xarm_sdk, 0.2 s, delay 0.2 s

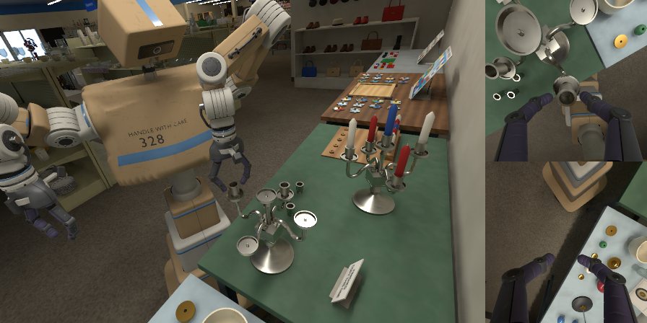R 288 -326 261, 0 0 -100, 62 78 1, 36, tips 0 -27 146, 0 26 146. L 325 97 237, 0 0 -100, -2 -100 0, 42, tips 0 30 146, 0 -29 146. Base. Camera 833 -77 637, -78 33 -53, 45 88 -12
right.set_servo_cartesian([288.1, -326.5, 261.1, 179.7, 0.0, 141.4])
right.set_gripper_position(244)
right.move_thumb(0.0, -26.9, 145.7)
right.move_index(0.0, 26.0, 146.2)
left.set_servo_cartesian([325.4, 97.2, 237.1, -179.8, 0.3, -1.3])
left.set_gripper_position(285)
left.move_thumb(0.0, 29.8, 146.0)
left.move_index(0.0, -29.0, 146.5)
base.move(0.0, 0.0, 0.0)

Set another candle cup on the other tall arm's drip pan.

right.set_servo_cartesian([288.0, -326.5, 261.2, 179.7, 0.0, 141.4])
right.move_index(0.0, 26.5, 146.1)
left.set_servo_cartesian([318.0, 130.0, 252.8, -179.8, 0.2, 6.9])
left.set_gripper_position(298)
left.move_thumb(0.0, 30.2, 146.0)
left.move_index(0.0, -29.5, 146.5)
base.move(0.0, -0.1, 0.0)
